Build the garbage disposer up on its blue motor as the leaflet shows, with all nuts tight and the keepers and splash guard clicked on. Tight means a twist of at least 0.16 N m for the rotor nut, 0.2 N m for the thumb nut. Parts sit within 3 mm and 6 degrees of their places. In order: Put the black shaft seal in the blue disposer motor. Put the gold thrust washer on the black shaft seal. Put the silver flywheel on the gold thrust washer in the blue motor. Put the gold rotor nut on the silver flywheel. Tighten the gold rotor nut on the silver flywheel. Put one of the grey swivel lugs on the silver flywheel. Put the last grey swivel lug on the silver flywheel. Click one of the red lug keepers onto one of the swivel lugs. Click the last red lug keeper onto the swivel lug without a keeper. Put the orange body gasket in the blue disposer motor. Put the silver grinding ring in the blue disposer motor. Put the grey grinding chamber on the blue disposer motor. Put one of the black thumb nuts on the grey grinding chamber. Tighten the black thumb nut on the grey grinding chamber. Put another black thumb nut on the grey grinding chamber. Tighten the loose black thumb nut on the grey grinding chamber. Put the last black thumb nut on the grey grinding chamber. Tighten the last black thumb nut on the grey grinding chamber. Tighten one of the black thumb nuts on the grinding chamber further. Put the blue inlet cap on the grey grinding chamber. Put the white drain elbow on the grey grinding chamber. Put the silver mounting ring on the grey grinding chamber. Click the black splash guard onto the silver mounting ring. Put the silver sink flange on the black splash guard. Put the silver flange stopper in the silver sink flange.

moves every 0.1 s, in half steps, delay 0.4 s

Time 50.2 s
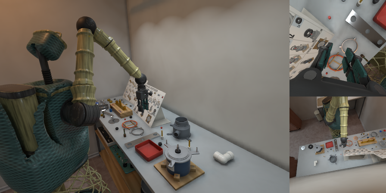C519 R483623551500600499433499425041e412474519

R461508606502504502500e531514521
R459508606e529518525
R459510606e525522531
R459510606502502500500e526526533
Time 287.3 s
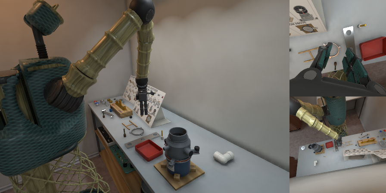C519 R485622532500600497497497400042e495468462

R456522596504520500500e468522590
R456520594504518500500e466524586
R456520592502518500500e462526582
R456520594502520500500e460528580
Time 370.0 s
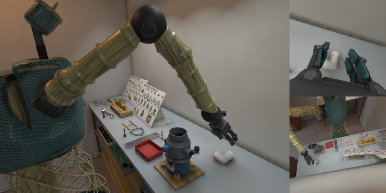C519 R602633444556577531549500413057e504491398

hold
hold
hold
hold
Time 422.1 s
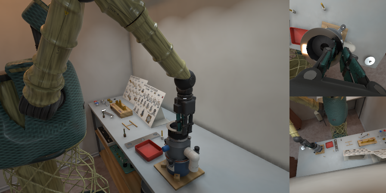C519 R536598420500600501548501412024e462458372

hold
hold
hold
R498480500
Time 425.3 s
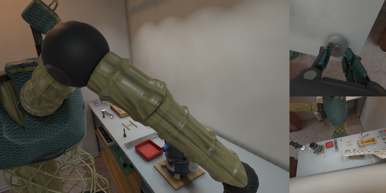C519 R554645336501600499548499412038e468503329

hold
hold
R498496502
R498496502
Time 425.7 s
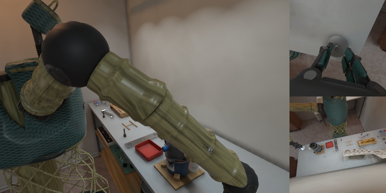C519 R554646336500600500548499412038e468504328

hold
hold
R500524502
R498546504
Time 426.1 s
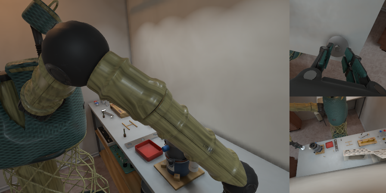C519 R554645336501600499548499412038e468503328

R498550502
R500536500502500500500
R500522500
R500512502
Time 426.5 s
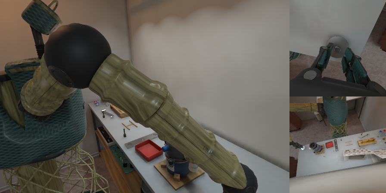C519 R553650336500600499548499412038e470506329

hold
R500500502
R498498500500500500470
hold
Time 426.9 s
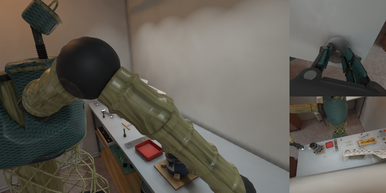C519 R554657336500600500548500412038e472510329

hold
hold
R500496502
R500480502
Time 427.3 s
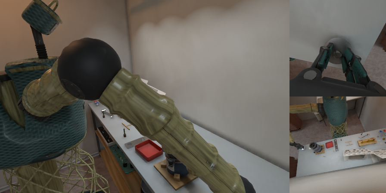C519 R553657336500600500548500412021e472510329

R500462502
R500452502
R498454500
R498470500
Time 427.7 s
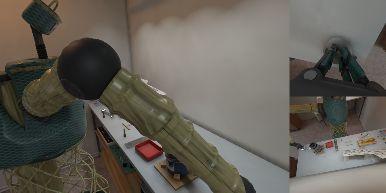C519 R554656336500600500548500412018e472510329

hold
hold
hold
R500480502
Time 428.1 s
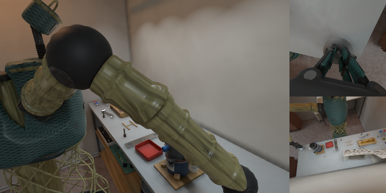C519 R553647336500600500548500412018e469504329

R498458504
R497432512e474460499
R493414522498500500500e468448504
R492410538
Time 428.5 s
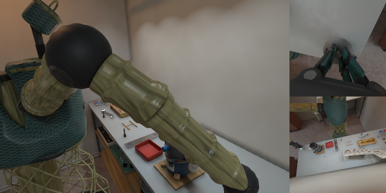C519 R554646336500600500548500412018e468503329

R489414557498500500500
R485420571498500500500
R482424579498500500500e484436541
R480428581498500500500e484442539
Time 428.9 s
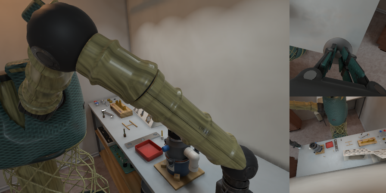C519 R553630340501600500548499412018e462493330

R482430579498500500500e482444541
R480432581498500500500e482444543
R478432585e482446545
R478434589498500500500e484448547
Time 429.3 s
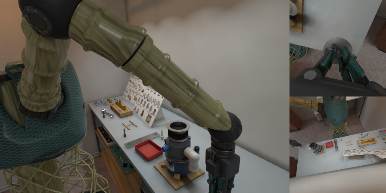C519 R549613356502600498548497412018e458478339

R478440591e484452549
R476446591498500500500e486456551
R474450591
R474456595498500500500
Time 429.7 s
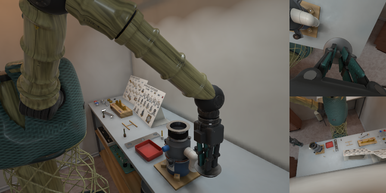C519 R545599374502600496548496412018e454466349

R475460599
R477464601e495470556
R477470599498500500500e499474554
R477476599
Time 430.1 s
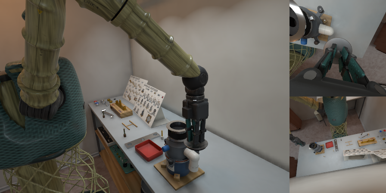C519 R539588394503600494548494412018e451456361

R477482599
R480498583500498500500
R487512557
R493524528500500500500
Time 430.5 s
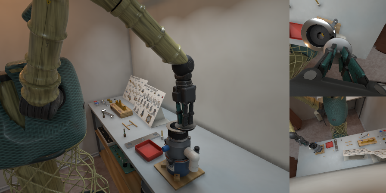C519 R534581416503600493548492413018e450449375

R498526508
R498516500
hold
hold
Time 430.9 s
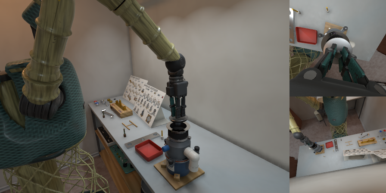C519 R531583429503600492548491413018e452447386

hold
hold
hold
hold
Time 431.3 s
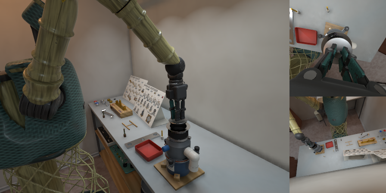C519 R531585429503600492548491413018e453447386

hold
R500500500
hold
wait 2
R500510500500500498500
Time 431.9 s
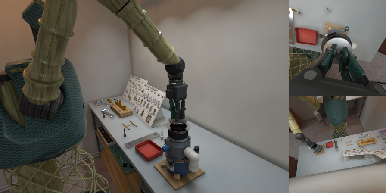C519 R531585429503600492548491413018e453447386

R502520498e512508501
R502524498e514510501
R500520500e512508503
R496512504
R492502508
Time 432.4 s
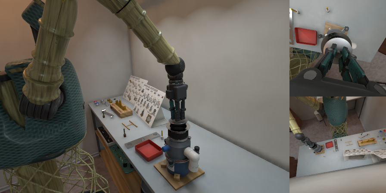C519 R531587429504600492548491413018e455448387

R494504506504500502500
R500506500508500504500
R504508496510500506500
R504506496510500506500
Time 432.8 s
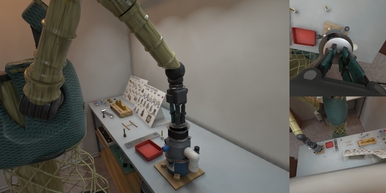C519 R531591429504600492548491413018e456449388

R502502498506500504500
R500502498
hold
R500500500
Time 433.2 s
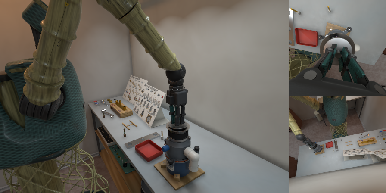C519 R531592429501600498548498413018e458453380

hold
hold
R500500500500500500514
hold
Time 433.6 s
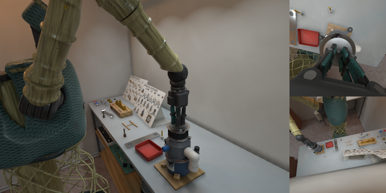C519 R531593429500600500548500413018e458453379

hold
hold
hold
hold
R500452500500500500540
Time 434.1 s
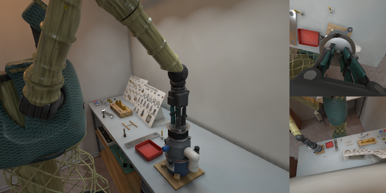C519 R531593429500600500548500413032e458453379

R500408500500500500540
R498402502500500500540e451474478
R496424504500500500540e465484484
R502452504498500500537e476490491
R502470502e486494497
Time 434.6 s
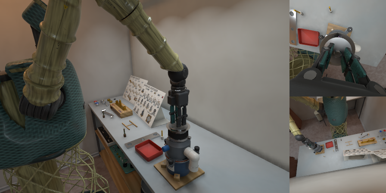C519 R532586429500600500548500413046e453450377

R500484500e494496498
R498492500e498498500
hold
hold
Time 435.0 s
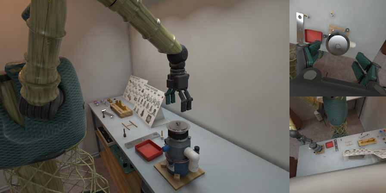C519 R531572429500600499548499413111e447447374

hold
hold
hold
hold
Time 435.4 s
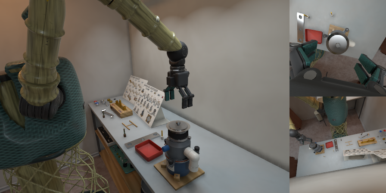C519 R531570429500600499548499412112e447447374

hold
hold
hold
hold
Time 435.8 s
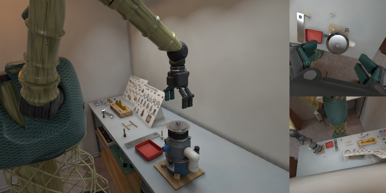C519 R531570429500600499548499412112e447447374

hold
hold
hold
hold
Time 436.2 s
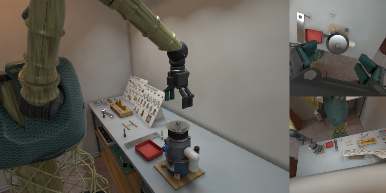C519 R531570429500600499548499412112e447447374

done
